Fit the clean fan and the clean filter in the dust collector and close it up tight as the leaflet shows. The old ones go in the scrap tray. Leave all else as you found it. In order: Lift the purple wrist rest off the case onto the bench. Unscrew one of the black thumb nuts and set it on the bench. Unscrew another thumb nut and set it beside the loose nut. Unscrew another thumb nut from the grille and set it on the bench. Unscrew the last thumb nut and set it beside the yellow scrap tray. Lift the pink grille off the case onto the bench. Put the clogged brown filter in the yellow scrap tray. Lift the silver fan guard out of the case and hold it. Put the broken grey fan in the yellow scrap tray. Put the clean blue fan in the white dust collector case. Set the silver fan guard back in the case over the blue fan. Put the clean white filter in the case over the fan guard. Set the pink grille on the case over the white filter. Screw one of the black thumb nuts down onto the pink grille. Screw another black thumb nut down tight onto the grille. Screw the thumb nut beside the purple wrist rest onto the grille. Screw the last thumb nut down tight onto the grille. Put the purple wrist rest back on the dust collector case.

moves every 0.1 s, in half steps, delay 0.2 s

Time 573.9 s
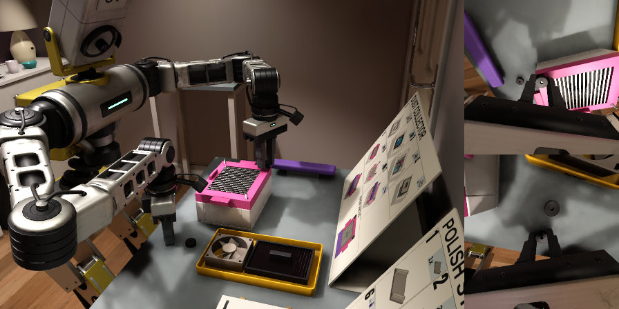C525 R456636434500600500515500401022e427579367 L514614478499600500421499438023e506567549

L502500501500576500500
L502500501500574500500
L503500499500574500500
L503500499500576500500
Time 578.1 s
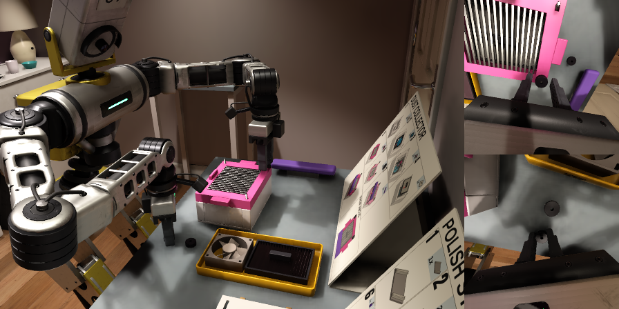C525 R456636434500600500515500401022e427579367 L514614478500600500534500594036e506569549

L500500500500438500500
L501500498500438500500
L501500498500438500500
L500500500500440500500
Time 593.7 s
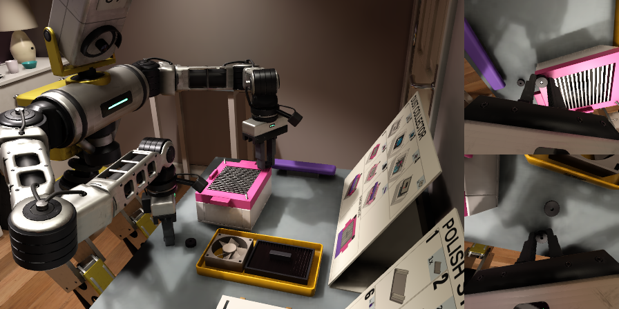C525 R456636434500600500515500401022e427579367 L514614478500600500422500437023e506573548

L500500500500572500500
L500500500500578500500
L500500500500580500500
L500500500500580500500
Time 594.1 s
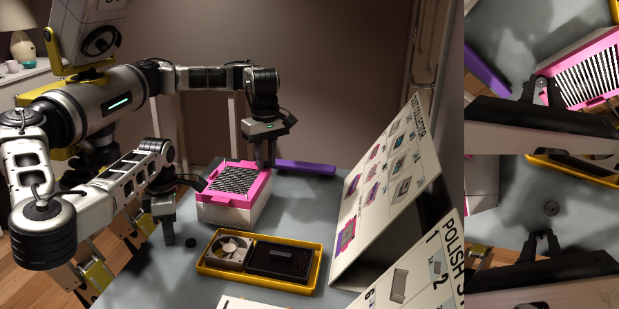C525 R456636434500600500515500401022e427579368 L514614478500600500406500465023e506573548

L500500500500578500500
L500500500500578500500
L500500500500580500500
L500500500500580500500
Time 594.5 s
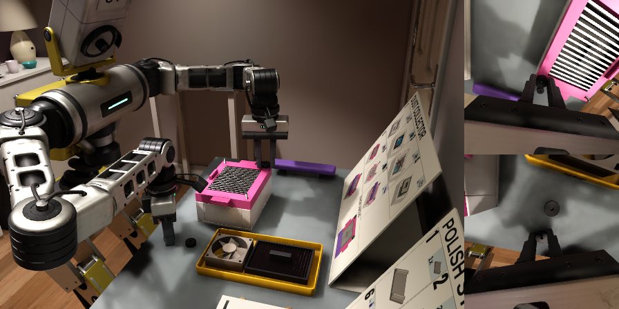C525 R456636434500600500515500401022e427579368 L514614478500600500403500524023e506573548

L500500500500580500500
L500500500500578500500
L500500500500578500500
L500500500500580500500
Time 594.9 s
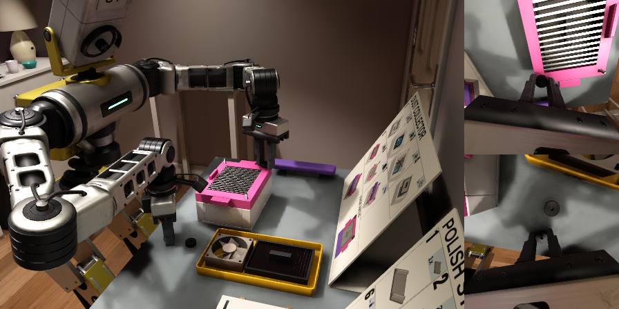C525 R456636434500600500515500401022e427579368 L514614478500600500433500575023e506573548

L500500500500580500500
L500500500500580500500
L500500500500580500500
L500500500500578500500
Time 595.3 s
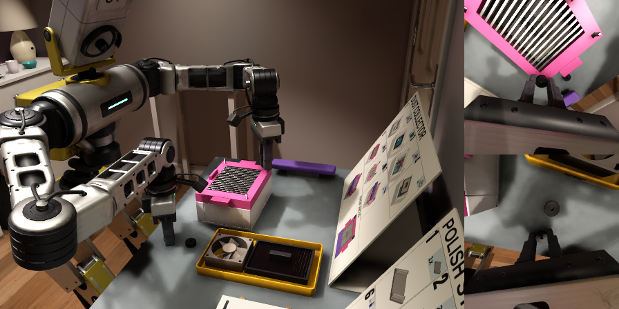C525 R456636434500600500515500401022e427579367 L514614478500600500487500599023e506572548

L500500500500578500500
L500500500500580500500
L500500500500580500500
L500500500500562500500
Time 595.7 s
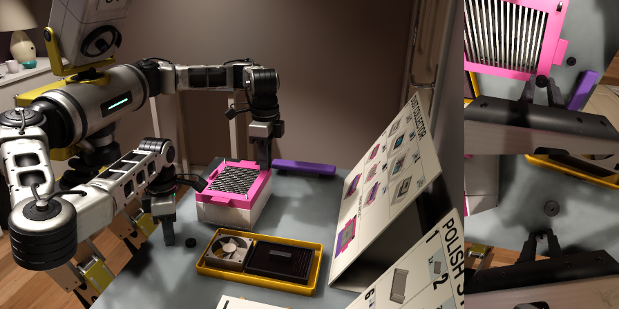C525 R456636434500600500515500401022e427579367 L514614478500600500545500589023e506572548

L500500500500530500500
hold
hold
L500500500500500500515
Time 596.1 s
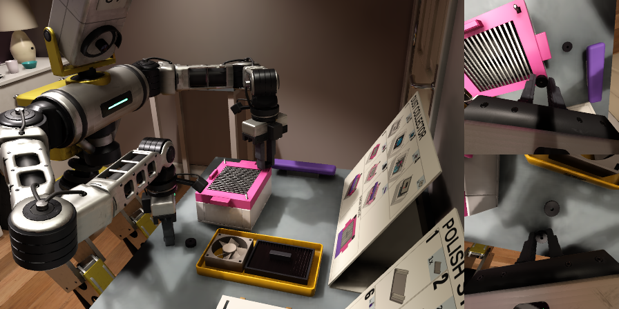C525 R456636434500600500515500401022e427579367 L514614478500600500578500562023e506572548

L500500500500500500513
hold
hold
hold
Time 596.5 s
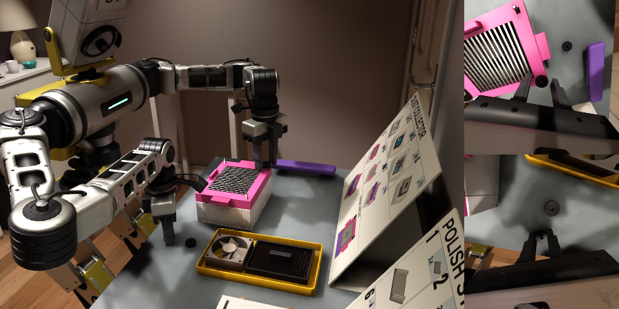C525 R456636434500600500515500401022e427579367 L514614478500600500578500562037e506572548

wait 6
L500500500500486500500
L500500500500462500500
L500500500500444500500
L500500500500438500500
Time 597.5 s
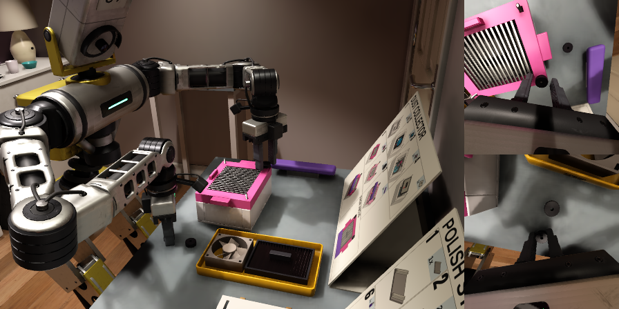C525 R456636434500600500515500401022e427579367 L514614478500600500573500568036e506572548

L500500500500438500500
L500500500500440500500
L500500500500440500500
L500500500500438500500
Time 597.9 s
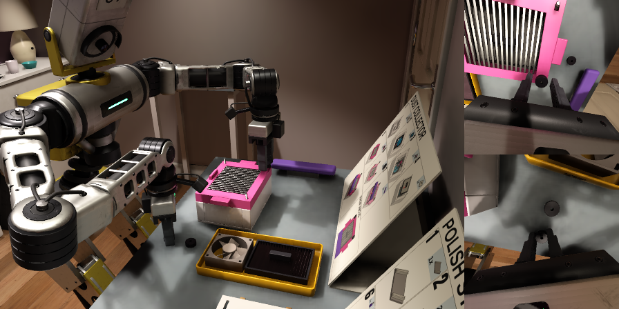C525 R456636434500600500515500401022e427579367 L514614478500600500535500594036e506572548

L500500500500438500500
L500500500500438500500
L500500500500440500500
L500500500500440500500
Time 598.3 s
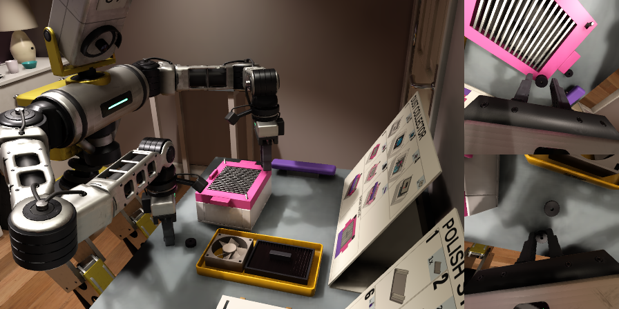C525 R456636434500600500515500401022e427579367 L514614478500600500489500599036e506573548

L500500500500438500500
L500500500500438500500
L500500500500438500500
L498500499500440500500
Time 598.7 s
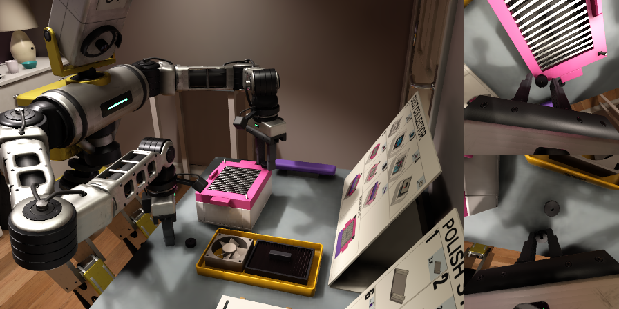C525 R456636434500600500515500401022e427579367 L514614478500600500446500584036e506573548

L498500499500440500500
L500500500500438500500
L500500500500438500500
L500500500500438500500
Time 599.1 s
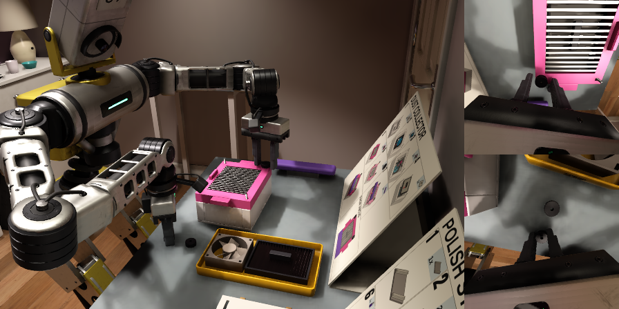C525 R456636434500600500515500401022e427579367 L514614478500600500417500556036e506574548

L500500500500440500500
L500500500500440500500
L500500500500438500500
L500500500501438498500
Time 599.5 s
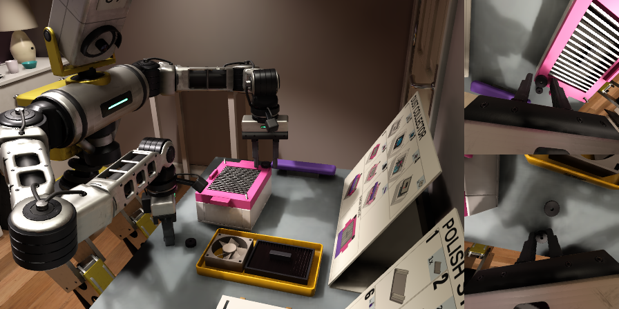C525 R456636434500600500515500401022e427579367 L514614478499600500400499507036e506574548

L500500500501440498500
L500500500500440500500
L500500500500438500500
L502500501500452500500
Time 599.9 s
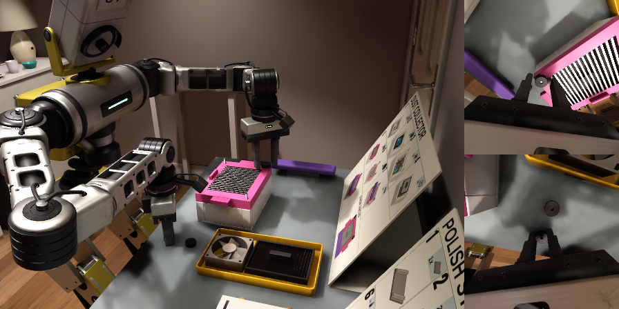C525 R456636434500600500515500401022e427579367 L514614478500600500408500462036e506575548

L500500500500478500500
hold
L500500500500500500500
hold
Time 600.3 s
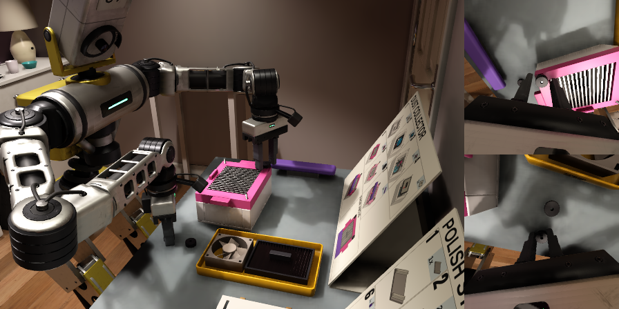C525 R456636434500600500515500401022e427579367 L514614478500600500422500438036e506575548

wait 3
L500500500500500500496
hold
L500500500500500500496
hold
L500500500500500500496
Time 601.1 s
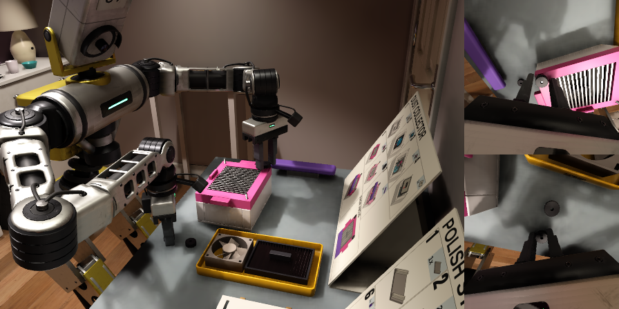C525 R456636434500600500515500401022e427579367 L514614478500600500422500438028e506575548

hold
L500500500500500500496
hold
L500500500500500500496
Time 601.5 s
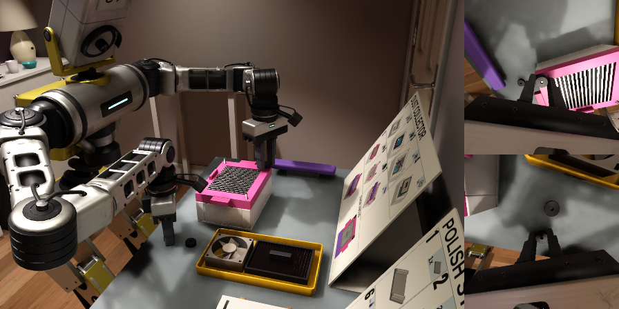C525 R456636434500600500515500401022e427579367 L514614478500600500422500438023e506575548

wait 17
L500500500500518500500
L500500500500550500500
L500500500500572500500
L500500500500578500500
L500500500500578500500
